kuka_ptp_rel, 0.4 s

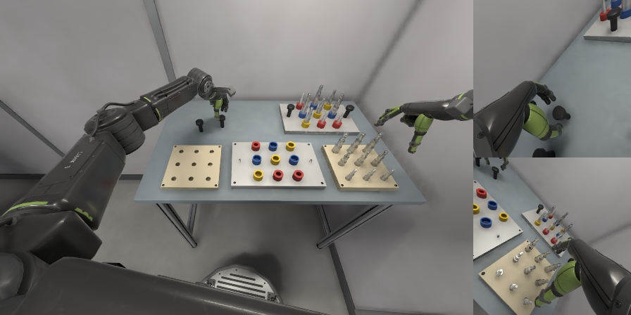R joints 63 60 -41 84 79 -76 -10, 558 -382 192, 0 0 -100, 91 42 0, 96, tips 15 -12 123, 24 105 124, 6 106 125, -10 40 66, -22 39 60. L joints 78 24 -77 48 65 -52 18, 715 196 78, 1 0 -100, -99 16 -1, 50, tips 15 -15 124, 24 -79 125, 6 -80 125, -10 -40 66, -22 -39 59. Torso joints 437. Base. Camera 100 12 551, 62 12 -77, 18 -98 0

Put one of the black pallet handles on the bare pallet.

R: PTP_REL {A1 0.14, A2 -0.02, A3 0.01, A4 -0.01, A5 0.01, A6 -0.14, A7 0.02}
L: PTP_REL {A1 -0.21, A2 -0.33, A3 -3.24, A4 -0.95, A5 1.29, A6 2.49, A7 1.22}
L: GRIP(37.5)
L: SET_thumb({thumb_x 0.1, thumb_y -3.1, thumb_z 0.1})
L: SET_index({index_x 0.0, index_y 4.6, index_z 0.0})
L: SET_middle({middle_x 0.0, middle_y 5.2, middle_z 0.0})
SET_torso({t1 -1.0})
